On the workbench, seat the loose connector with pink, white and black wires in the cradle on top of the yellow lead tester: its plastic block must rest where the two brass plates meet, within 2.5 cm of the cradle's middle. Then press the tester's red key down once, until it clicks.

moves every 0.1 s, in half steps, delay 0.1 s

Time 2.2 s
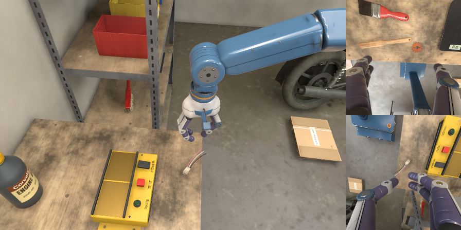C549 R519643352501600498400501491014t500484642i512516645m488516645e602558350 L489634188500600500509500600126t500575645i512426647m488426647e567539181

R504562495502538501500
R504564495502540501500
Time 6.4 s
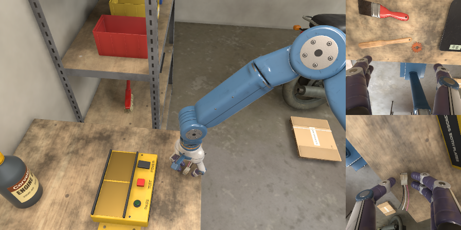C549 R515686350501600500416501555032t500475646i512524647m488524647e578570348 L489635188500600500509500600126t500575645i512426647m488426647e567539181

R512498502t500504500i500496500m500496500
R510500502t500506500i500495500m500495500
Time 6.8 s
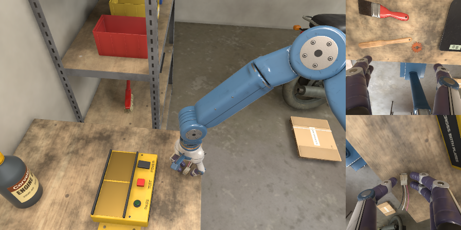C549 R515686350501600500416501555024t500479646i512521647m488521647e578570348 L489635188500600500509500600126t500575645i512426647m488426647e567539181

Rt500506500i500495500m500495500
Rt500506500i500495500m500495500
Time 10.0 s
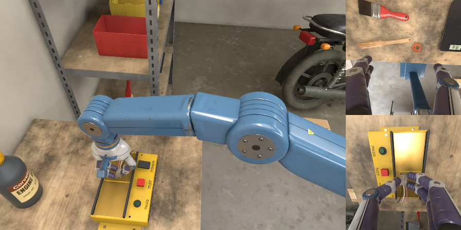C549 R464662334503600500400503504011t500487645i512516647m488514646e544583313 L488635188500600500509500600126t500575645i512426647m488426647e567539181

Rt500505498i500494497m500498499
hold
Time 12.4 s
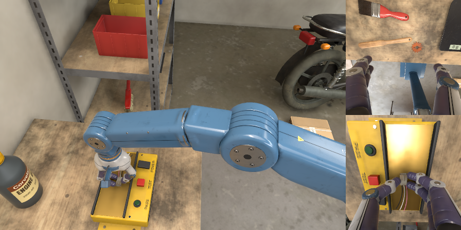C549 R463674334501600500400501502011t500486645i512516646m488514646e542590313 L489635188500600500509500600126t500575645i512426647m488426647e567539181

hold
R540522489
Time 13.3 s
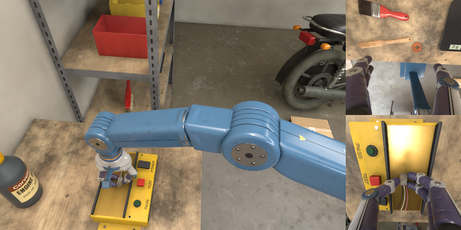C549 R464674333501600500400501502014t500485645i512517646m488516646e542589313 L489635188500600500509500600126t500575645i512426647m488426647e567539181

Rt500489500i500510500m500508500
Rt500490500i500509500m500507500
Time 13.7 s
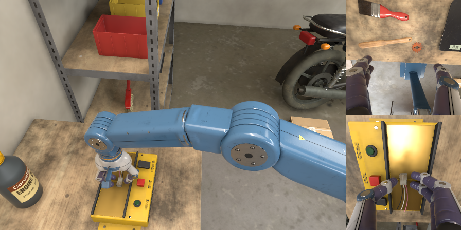C549 R464674333501600500400501502027t500479644i512525646m488523646e542589313 L489635188500600500509500600126t500575645i512426647m488426647e567539181

Rt500496501i500502501m500502501
R539518491t500501500i500497500m500497500
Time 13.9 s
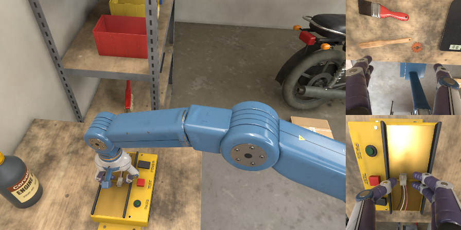C549 R464674333501600500400501502031t500478644i512527646m488525646e542589313 L489635188500600500509500600126t500575645i512426647m488426647e567539181

R539516491t500505499i500494499m500494499
R539502491t500506499i500493499m500493499
R540486489m500495499
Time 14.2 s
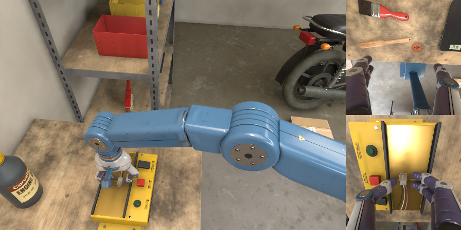C549 R464674334501600500400501502027t500479644i512525646m488523646e542589313 L489635188500600500509500600126t500575645i512426647m488426647e567539181

R538480488t500494502i500500501m500503501
R538486488m500504501
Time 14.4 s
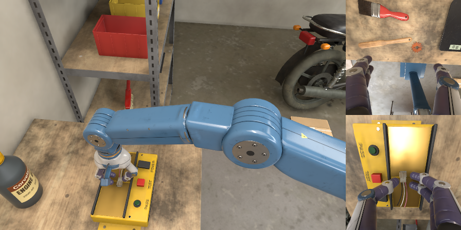C549 R464670334501600500400501502019t500483643i512521645m488519645e543586313 L489635188500600500509500600126t500575645i512426647m488426647e567539181

R538498488
hold
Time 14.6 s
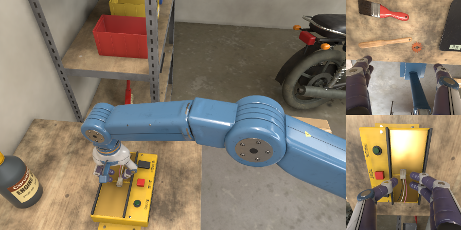C549 R463666334501600500400501502026t500478645i512522646m488521646e544585313 L489635188500600500509500600126t500575645i512426647m488426647e567539181

hold
hold
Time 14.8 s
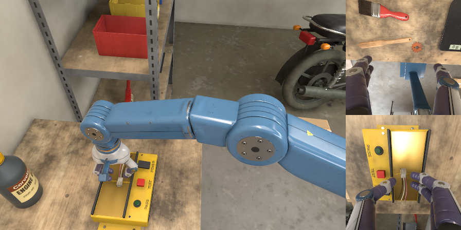C549 R464665334501600500400501502029t500476645i512523646m488522646e544584313 L489635188500600500509500600126t500575645i512426647m488426647e567539181

R548514492499500496500t500504500i500496500m500496500
R560506494500500500500
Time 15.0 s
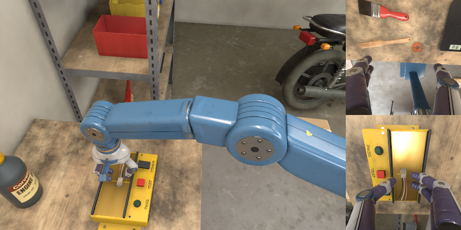C549 R464665334501600500400501502029t500476645i512523646m488523646e544584313 L489635188500600500509500600126t500575645i512426647m488426647e567539181

R566500499499502502500t500504500i500496500m500496500
R569504497t500504500i500496500m500496500 L506496500
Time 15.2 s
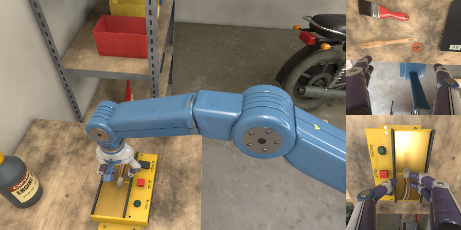C549 R467665333499600501400499502024t500479645i512520646m488520646e547577314 L488635188500600500509500600126t500575645i512426647m488426647e567539181

R563512497t500504500i500496500m500496500
R549518499500500500500t500504500i500496500m500496500
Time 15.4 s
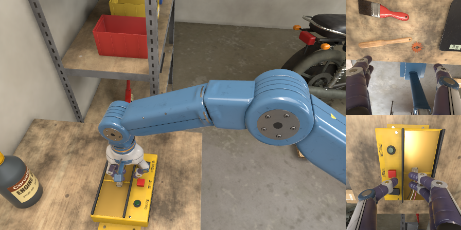C549 R474665333499600500400499502020t500481645i512518646m488518646e551571316 L489634188500600500509500600126t500575645i512426647m488426647e567539181

R531520503t500504500i500496500m500496500
R516520502t500504500i500496500m500496500
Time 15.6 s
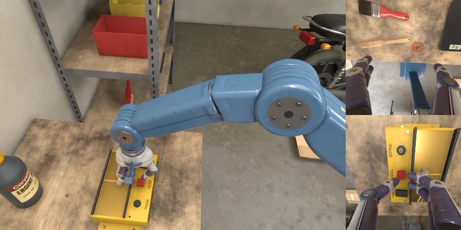C549 R479668333499600500400499502015t500483645i512516646m488516646e553568317 L489635188500600500509500600126t500575645i512426647m488426647e567539181

R510520502t500504500i500496500m500496500
R506516502t500504500i500496500m500496500
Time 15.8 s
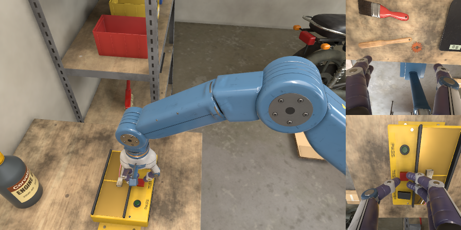C549 R480670333499600500400499502010t500486645i512513646m488514646e554568318 L489635188500600500509500600126t500575645i512426647m488426647e567539181

R506510502t500504500i500496500m500496500
R506508500t500504500i500496500m500496500
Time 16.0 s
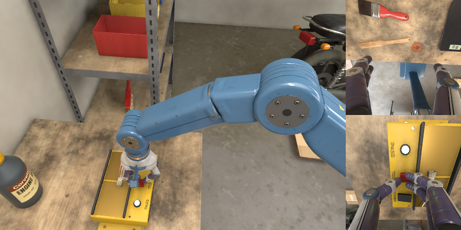C549 R480672333499600500400499502006t500488645i512511646m488511646e553569318 L489635188500600500509500600126t500575645i512426647m488426647e567539181

R508506501t500504500i500496500m500496500
R508504501t500504500i500496500m500496500
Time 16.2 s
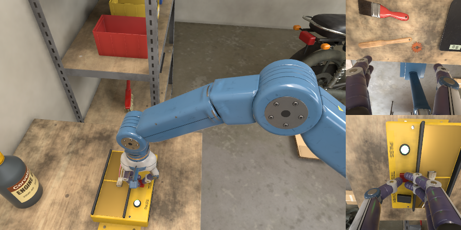C549 R480673333499600500400499502001t500491645i512509646m488509646e553569318 L489635188500600500509500600126t500575645i512426647m488426647e567539181

R508492501i500496501m500496501
R508478503t500504498i500498499m500498499
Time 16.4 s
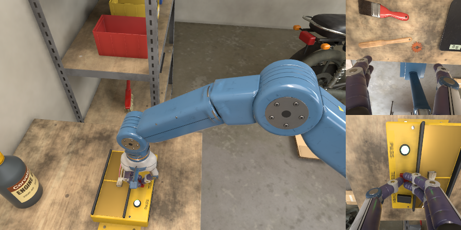C549 R480673333499600500400499502000t500492645i512507646m488507646e553569318 L489635188500600500509500600126t500575645i512426647m488426647e567539181

R506464502t500508495i500495497m500495497
R506460502t500515493i500489495m500489495
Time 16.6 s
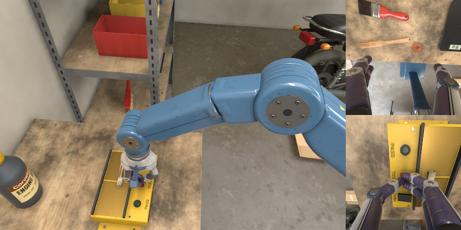C549 R480671333499600500400499502000t500494645i512505646m488505646e553568318 L489635188500600500509500600126t500575645i512426647m488426647e567539181

R506470500i500490496m500490496
hold
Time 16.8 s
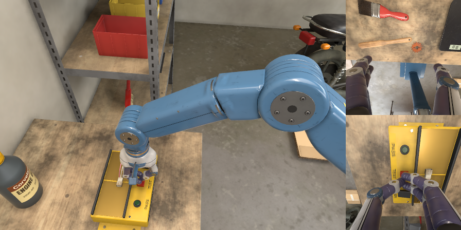C549 R480667333499600500400499502000t500497643i512504645m488504645e555566318 L489635188500600500509500600126t500575645i512426647m488426647e567539181

hold
Rt500511494
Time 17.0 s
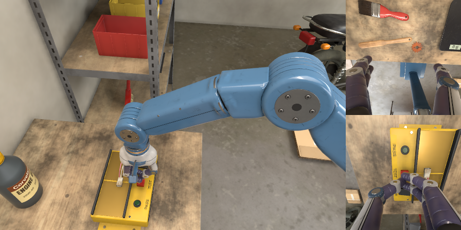C549 R480665333499600500400499502000t500498644i512503645m488503645e555566318 L489634188500600500509500600126t500575645i512426647m488426647e567539181

hold
hold
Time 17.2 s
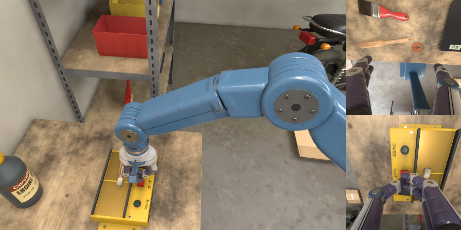C549 R480666333499600500400499502000t500498644i512503645m488503645e555566318 L489635188500600500509500600126t500575645i512426647m488426647e567539181

R506496502
hold
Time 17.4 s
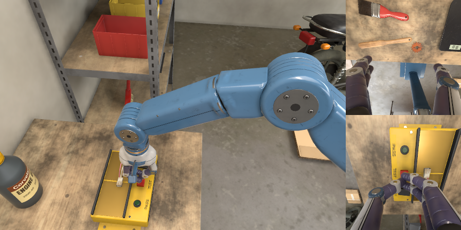C549 R480666333499600500400499502000t500498644i512503645m488503645e555566318 L489635188500600500509500600126t500575645i512426647m488426647e567539181

hold
R506498502
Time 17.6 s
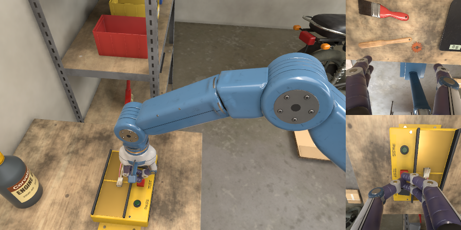C549 R480665333499600500400499502000t500498644i512503645m488503645e555566318 L489635188500600500509500600126t500575645i512426647m488426647e567539181

hold
hold
R511472500t500505498i500497499m500497499
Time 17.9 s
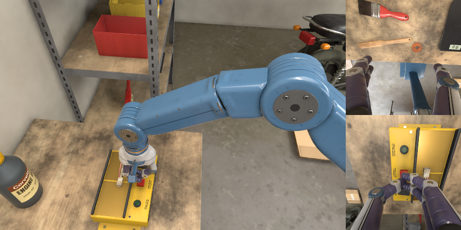C549 R480665333499600500400499502000t500498644i512503645m488503645e555566318 L489635188500600500509500600126t500575645i512426647m488426647e567539181

R518444496t500475508i500526507m500526507
R535428491t500445507i500553506m500553506
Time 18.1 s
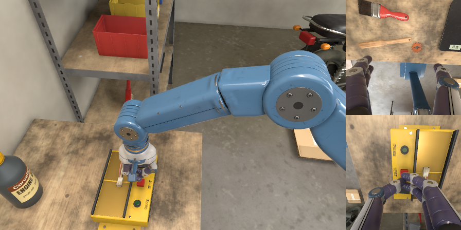C549 R480662333499600500400499502000t500497644i512504646m488504646e556565318 L488635188500600500509500600126t500575645i512426647m488426647e567539181

R550424486t500436502i500560501m500560501
R556434486t500451494i500548494m500548494
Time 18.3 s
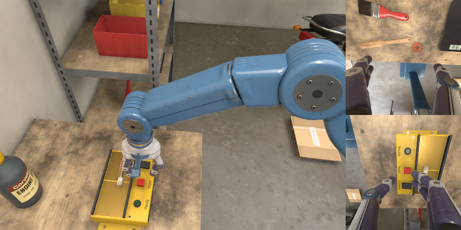C549 R484654331499600500400499502058t500462653i512537653m488537653e560559318 L488635188500600500509500600126t500575645i512426647m488426647e567539181

R559446485t500473493
R553462488
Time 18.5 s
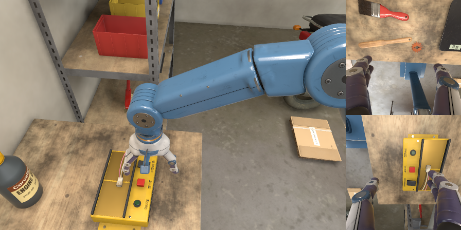C549 R490648330498600500400498502117t500432648i512566649m488566649e566553318 L489634188500600500509500600126t500575645i512426647m488426647e567539181

R542472490
R527482495t500499499
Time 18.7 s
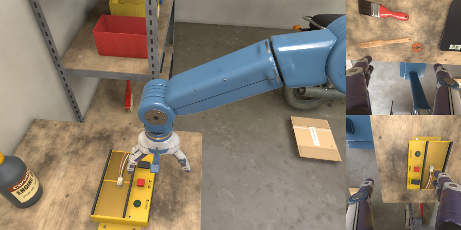C549 R495644328498600500400498502126t500425646i512573647m488573647e572549319 L489635188500600500509500600126t500575645i512426647m488426647e567539181

hold
hold
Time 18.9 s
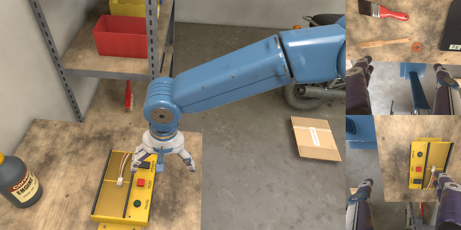C549 R496643328499600500400499502126t500425646i512573647m488573647e575547319 L489635188500600500509500600126t500575645i512426647m488426647e567539181

hold
hold
